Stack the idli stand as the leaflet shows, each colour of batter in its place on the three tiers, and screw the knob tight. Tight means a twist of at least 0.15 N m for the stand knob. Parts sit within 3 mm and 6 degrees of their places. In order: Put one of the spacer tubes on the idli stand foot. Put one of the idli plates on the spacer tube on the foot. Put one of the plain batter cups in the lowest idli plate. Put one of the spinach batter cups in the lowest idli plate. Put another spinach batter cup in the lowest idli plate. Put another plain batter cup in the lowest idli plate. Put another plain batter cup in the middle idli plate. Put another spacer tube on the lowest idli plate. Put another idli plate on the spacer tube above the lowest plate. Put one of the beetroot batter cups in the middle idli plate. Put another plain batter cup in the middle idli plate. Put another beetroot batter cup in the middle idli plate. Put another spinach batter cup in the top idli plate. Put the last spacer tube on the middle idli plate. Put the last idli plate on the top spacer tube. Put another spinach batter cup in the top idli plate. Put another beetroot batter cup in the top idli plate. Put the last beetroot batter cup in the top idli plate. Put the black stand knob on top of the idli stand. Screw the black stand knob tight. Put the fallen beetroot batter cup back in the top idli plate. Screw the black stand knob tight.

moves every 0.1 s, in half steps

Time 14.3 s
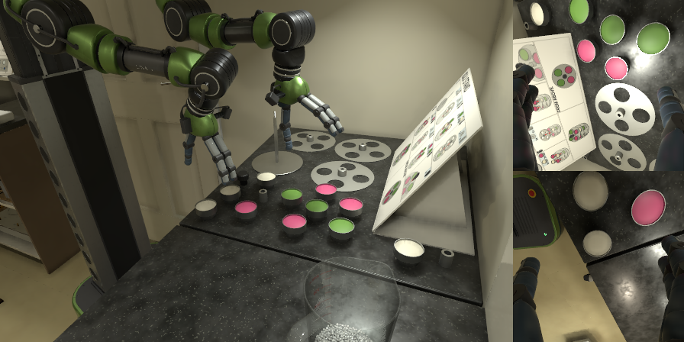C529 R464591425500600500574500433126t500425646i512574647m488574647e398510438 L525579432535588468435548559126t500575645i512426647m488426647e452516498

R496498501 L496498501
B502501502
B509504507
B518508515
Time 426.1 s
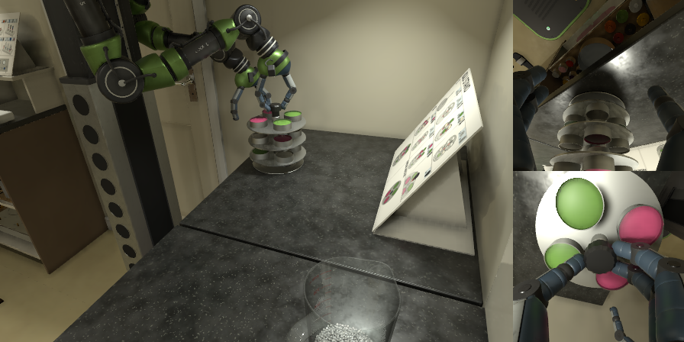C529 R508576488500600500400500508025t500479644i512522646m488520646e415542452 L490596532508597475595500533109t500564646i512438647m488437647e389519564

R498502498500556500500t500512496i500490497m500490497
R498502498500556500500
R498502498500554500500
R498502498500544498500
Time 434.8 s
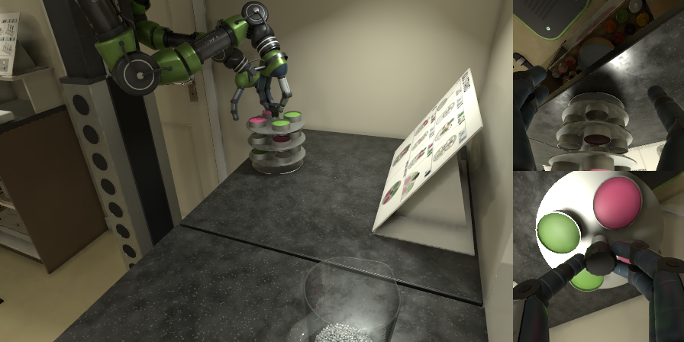C529 R508577487500600500436500577025t500479644i512522646m488521646e423540458 L490596532508597475595500533109t500564646i512438647m488437647e389519564

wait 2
R498500498500498500500
hold
R498500498500496500500
hold
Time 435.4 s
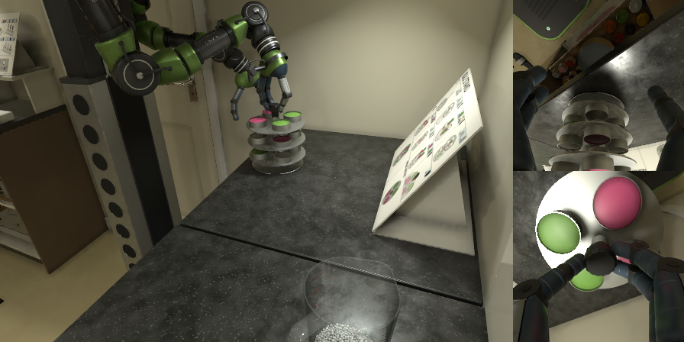C529 R508577487500600501435500576025t500479644i512522646m488521646e423540458 L490596532508597475595500533109t500564646i512438647m488437647e389519564

hold
hold
R498500498500496500500
hold
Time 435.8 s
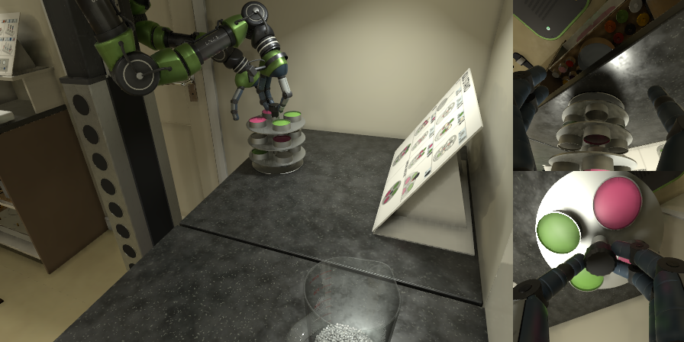C529 R508577487500600501434500575025t500479644i512522646m488521646e423540458 L490596532508597475595500533109t500564646i512438647m488437647e389519564

hold
hold
R498498498500496500500
hold
hold
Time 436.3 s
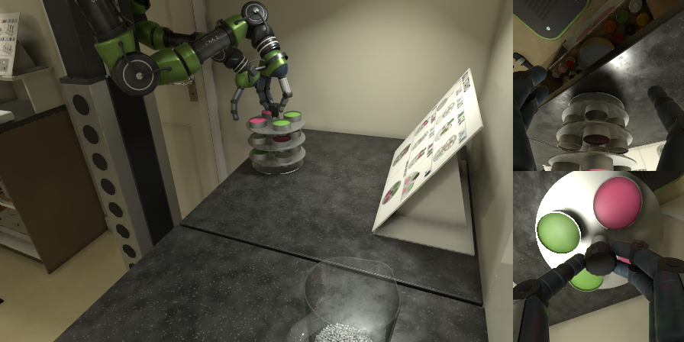C529 R508577487500600501433499574025t500479644i512522646m488521646e423540458 L490596532508597475595500533109t500564646i512438647m488437647e389519564

R498500498
R498500498500498498500
hold
R498500498500496500500
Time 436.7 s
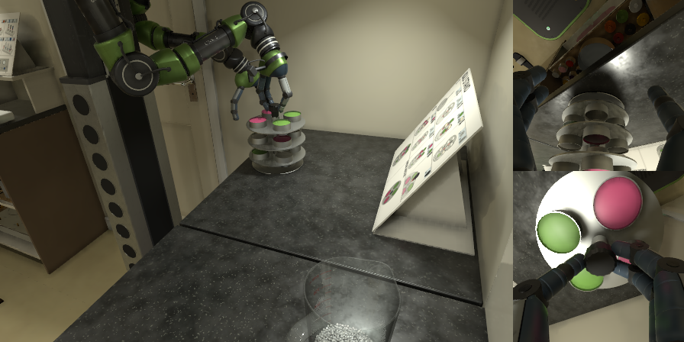C529 R508577487500600501433500574025t500479644i512522646m488521646e422540458 L490596532508597475595500533109t500564646i512438647m488437647e389519564

hold
R498500498500496500500
hold
hold
hold
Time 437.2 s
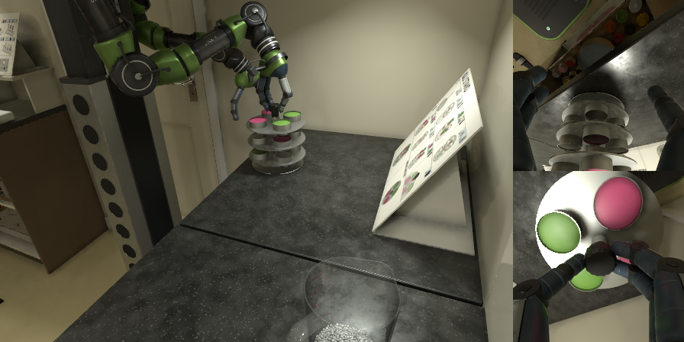C529 R508577487500600501431500573025t500479644i512522646m488521646e422540458 L490596532508597475595500533109t500564646i512438647m488437647e389519564

R498500498500496500500
hold
hold
hold
R498500498500496500500
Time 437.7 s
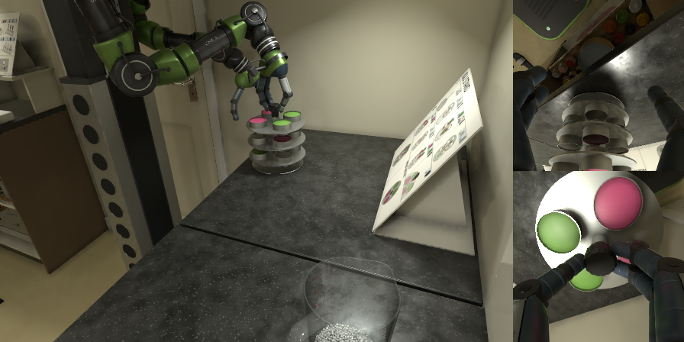C529 R508577487500600501430500572025t500479644i512522646m488521646e422540457 L490596532508597475595500533109t500564646i512438647m488437647e389519564

hold
hold
hold
R498500498500498500500
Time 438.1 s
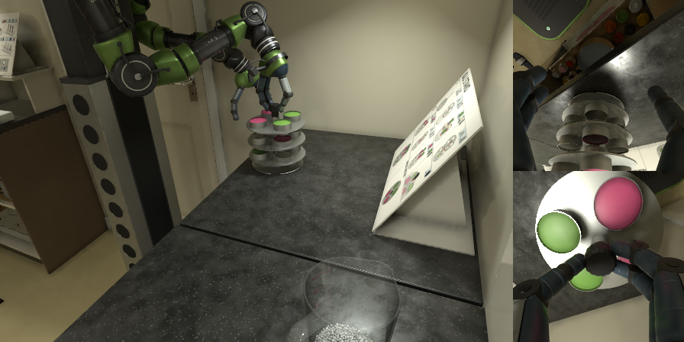C529 R508577487500600501430500571025t500479644i512522646m488521646e422540457 L490596532508597475595500533109t500564646i512438647m488437647e389519564

R498500498500496500500
R498498498
hold
R500498498500496498500
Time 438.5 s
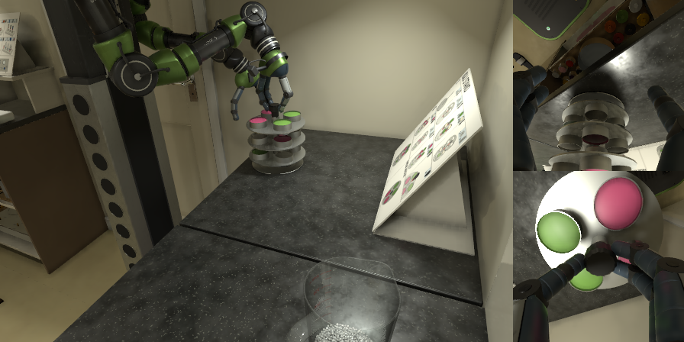C529 R508577487500600501429499570025t500479644i512522646m488521646e422540457 L490596532508597475595500533109t500564646i512438647m488437647e389519564

hold
hold
hold
R500500498500506500500
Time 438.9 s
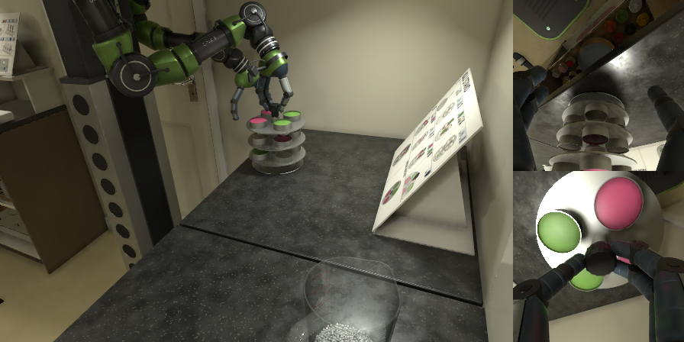C529 R508577487500600501428500569025t500479644i512522646m488521646e422540457 L490596532508597475595500533109t500564646i512438647m488437647e389519564

R498500498500514500500
R498500498500522500500
R498500498500526500500
R498500498500528500500
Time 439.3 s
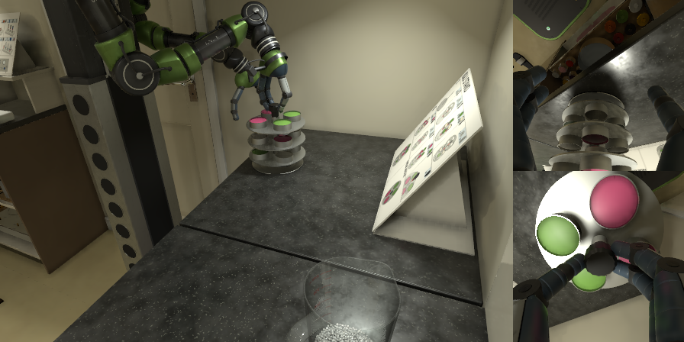C529 R508577487500600501437500577025t500479644i512521646m488521646e423540458 L490596532508597475595500533109t500564646i512438647m488437647e389519564

R498498498498530500500i500485495m500486495
R498500498498528500500
R497500496500526500500
R497500496500518500500
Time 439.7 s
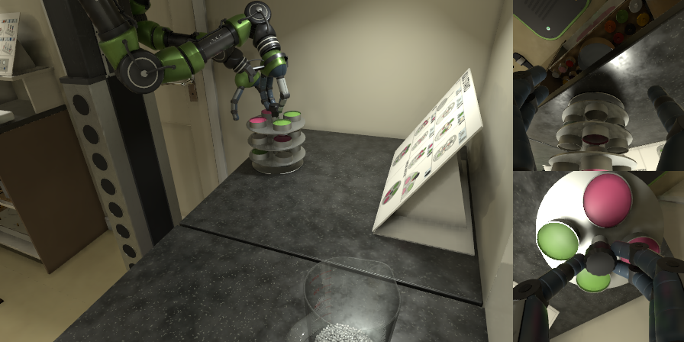C529 R508577487500600500449500586025t500479644i512521646m488521646e425539459 L490596532508597475595500533109t500564646i512438647m488437647e389519564

hold
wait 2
Rt500512497i500489497m500489497
Rt500504499i500496499m500496499
Rt500499500i500501500m500501500
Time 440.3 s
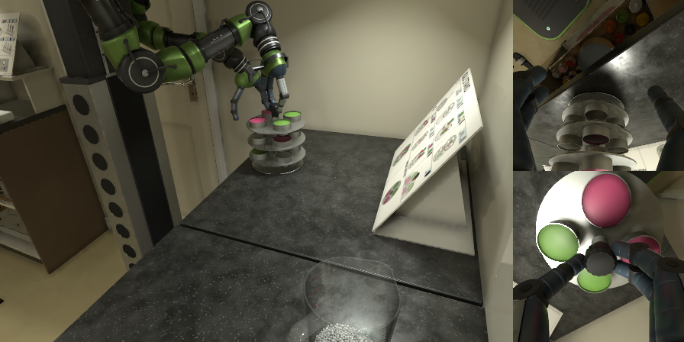C529 R507577486500600500451500587027t500478645i512522646m488522646e426539460 L490596532508597475595500533109t500564646i512438647m488437647e389519564

R498500498t500498500i500502500m500502500
Rt500497500i500503500m500503500
Rt500496500i500504500m500503500
Rt500488500i500512500m500512500
Ri500510500m500510500
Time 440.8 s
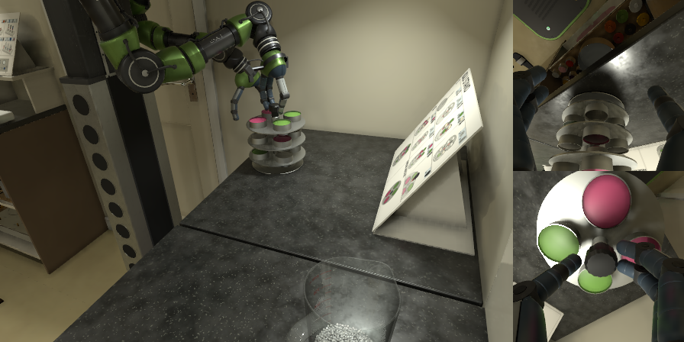C529 R507577486500600500451500587043t500470645i512530647m488530647e426539460 L490596532508597475595500533109t500564646i512438647m488437647e389519564

hold
Rt500496500
R498496498t500497500i500502500m500502500
R498486498500496500500
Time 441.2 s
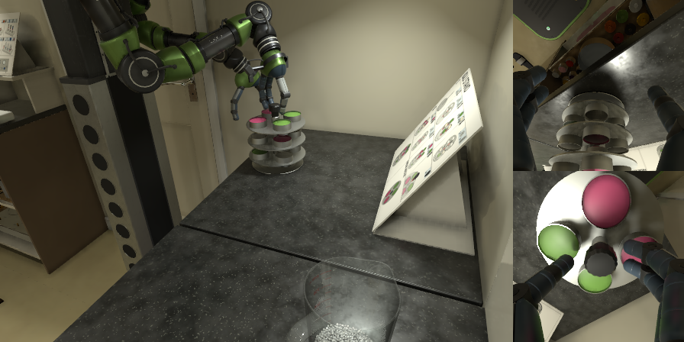C529 R507576486500600500451500587054t500464645i512535647m488535646e426539460 L490596532508597475595500533109t500564646i512438647m488437647e389519564

R498472498500492500500t500498500i500502500m500502500
R498460500500486500500i500502500
R498450498500482500500t500498500i500503500m500503500
R493444493500478500500m500502500
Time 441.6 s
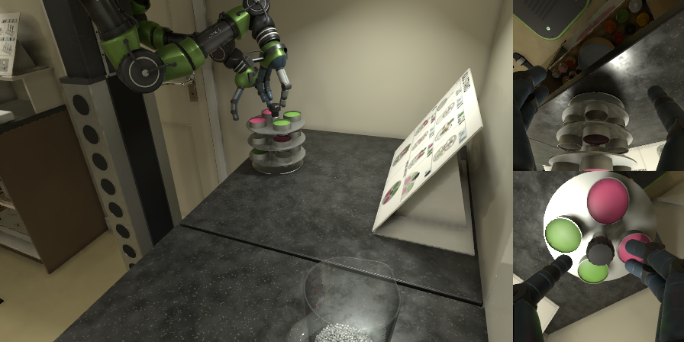C529 R507570486500600500444500583058t500462645i512537647m488537646e426539460 L490596532508597475595500533109t500564646i512438647m488437647e389519564

R484442484500478500500t500497500i500502500m500502500
R461452465500478500500
R438464446500478500500i500502500m500502500
R424476434500478500500
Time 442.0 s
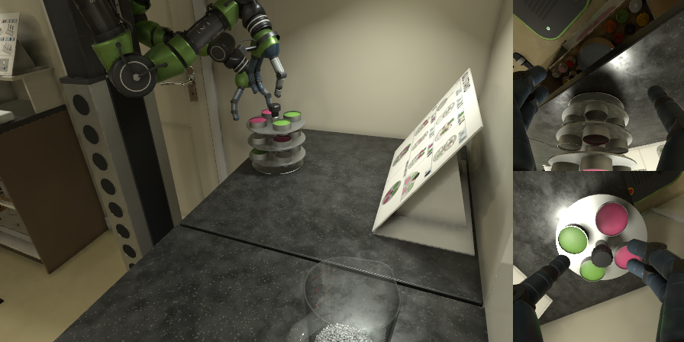C529 R501562481500600500434500575062t500460645i512539647m488539646e421540457 L490596532508597475595501532109t500564646i512438647m488437647e389519564

R418480431500478500500t500498500i500502500m500502500
R418482431500480500500
R418484431500480500500i500502500m500502500
R418484431500480500500
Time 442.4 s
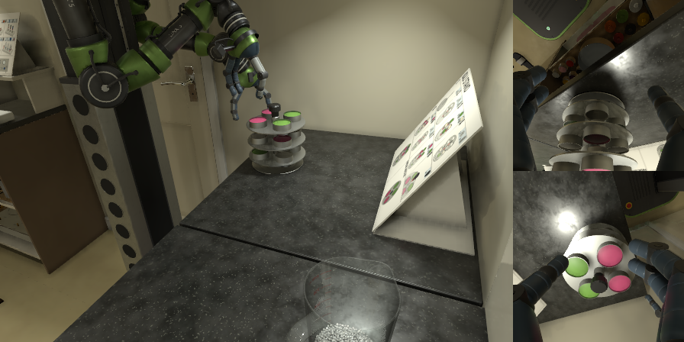C529 R488560469501600501426500567065t500458645i512540646m488540646e407543448 L490596532508597475595500533109t500564646i512438647m488437647e389519564

R418486431500480500500t500498500i500502500m500502500
R418486431498480500500
R420486430498480500500i500502500m500502500
R426486435498482500500
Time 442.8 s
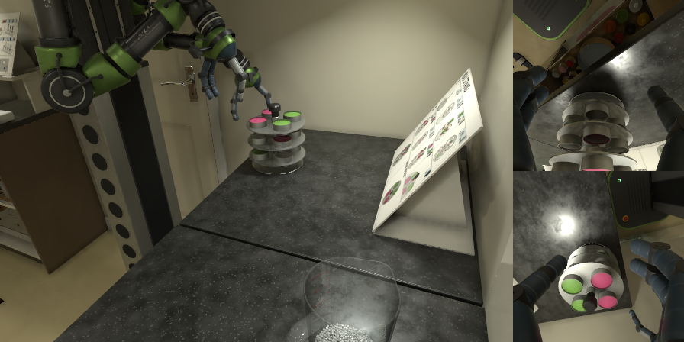C529 R474557458501600500418500558068t500457645i512542646m488542646e391542441 L490596532508597475595500533109t500564646i512438647m488437647e389519564

R436486444500484500500
R450490458500488500500
R464492471500490500500
R479496483
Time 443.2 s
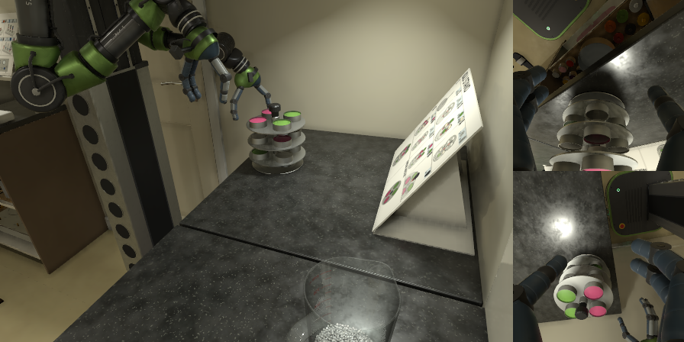C529 R466555451501600501414500552069t500457645i512543646m488542646e378540439 L489596532508597475595500533109t500564646i512438647m488437647e389519564

R491498491
hold
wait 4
R502500500
R502502500
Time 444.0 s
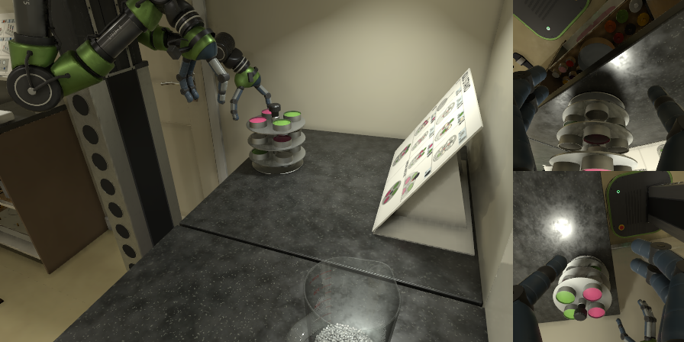C529 R466555450501600500414500551069t500457645i512543646m488542646e376539439 L490596532508597475595500533109t500564646i512438647m488437647e389519564

hold
hold
hold
hold
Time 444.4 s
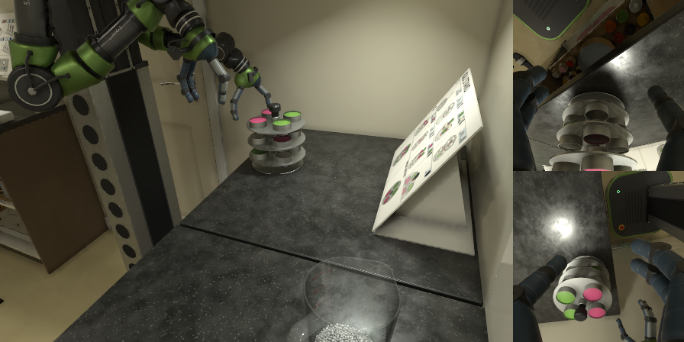C529 R466556450501600500414500551069t500457645i512543646m488542646e376539439 L490596532508597475595500533109t500564646i512438647m488437647e389519564

hold
hold
hold
hold
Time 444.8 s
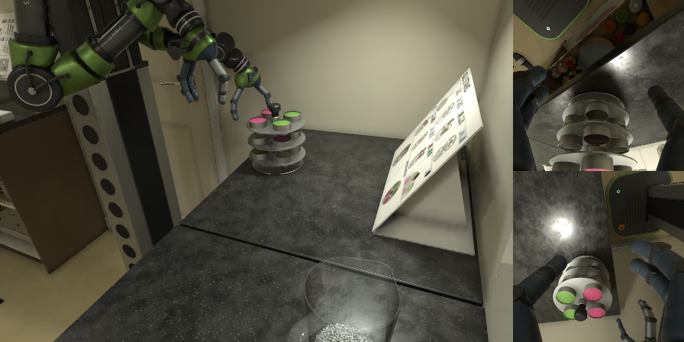C529 R466556450501600500414500551069t500457645i512543646m488542646e376539439 L490596532508597475595500533109t500564646i512438647m488437647e389519564

done
